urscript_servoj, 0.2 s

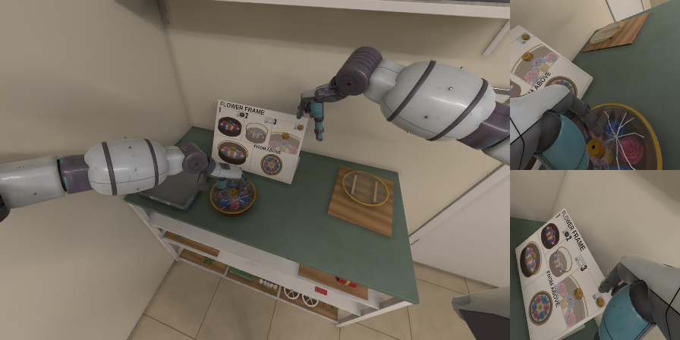R joints 74 62 -61 111 59 -68 36, 694 -296 312, 0 -1 -100, 98 19 0, 83, tips 21 -14 152, 22 125 154, 8 54 93. L joints 84 37 -102 97 81 -34 -13, 630 2 65, 1 1 -100, -31 95 1, 35, tips 22 -30 153, 34 -86 155, 9 -85 155. Torso joints 554. Base. Head -9 48. Camera 126 -12 733, 67 -11 -74, -16 -99 0
servoj([1.2912, 1.0875, -1.0673, 1.9333, 1.0381, -1.1933, 0.6254]) # right
rq_move(77) # right
set_thumb([0.021, -0.014, 0.152]) # right
set_index([0.022, 0.125, 0.154]) # right
set_middle([0.008, 0.054, 0.093]) # right
servoj([1.4664, 0.6478, -1.7823, 1.6916, 1.4110, -0.5946, -0.2249]) # left
rq_move(180) # left
set_thumb([0.022, -0.030, 0.153]) # left
set_index([0.034, -0.086, 0.155]) # left
set_middle([0.009, -0.085, 0.155]) # left
set_torso([0.554])
set_base([0.000, 0.000, 0.0000])
set_head([-0.1577, 0.8302])

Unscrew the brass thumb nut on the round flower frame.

servoj([1.2924, 1.0883, -1.0663, 1.9351, 1.0381, -1.1937, 0.6263]) # right
set_index([0.022, 0.130, 0.153]) # right
servoj([1.4533, 0.6188, -1.7412, 1.6017, 1.7163, -0.6964, -0.7003]) # left
rq_move(179) # left
set_thumb([0.022, -0.031, 0.153]) # left
set_index([0.034, -0.086, 0.154]) # left
set_middle([0.009, -0.086, 0.155]) # left
